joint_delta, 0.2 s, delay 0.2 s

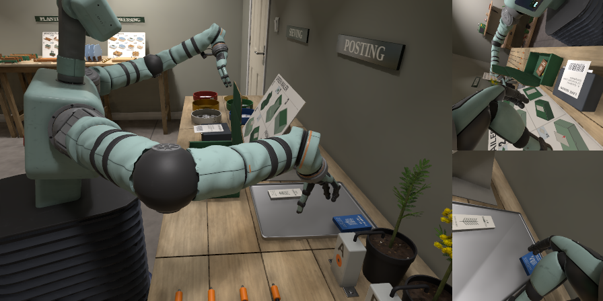R joints 56 95 -48 96 103 -54 29, 563 -446 900, -1 1 -100, 99 10 -1, 81, tips 12 -15 101, 17 90 104, 3 94 103. L joints 94 52 -41 59 152 -116 -52, 629 175 1062, 35 -19 -92, 47 88 0, 74, tips 13 4 105, 18 -83 105, 3 -82 105. Torso joints 166. Base. Camera 113 -862 1318, 40 81 -44, 90 -44 1

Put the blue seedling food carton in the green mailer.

R591350468314365411677500t500500500i500503498m500500500 L500500500500501500500501t500501500i500500501m500499500 B500500500
